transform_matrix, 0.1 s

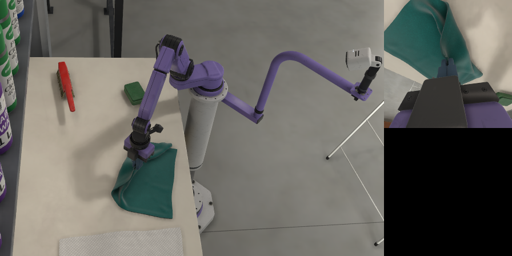R 483 44 76, 0 0 -100, 8 -100 0, 5. Camera 1342 688 1597, -57 -30 -77, -60 79 13
matrix: 0.997 0.076 0.004 0.483 0.076 -0.997 0.000 0.044 0.004 0.000 -1.000 0.076; gripper: 0.005

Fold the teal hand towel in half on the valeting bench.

matrix: 1.000 0.007 0.004 0.483 0.007 -1.000 0.000 0.089 0.004 0.000 -1.000 0.080
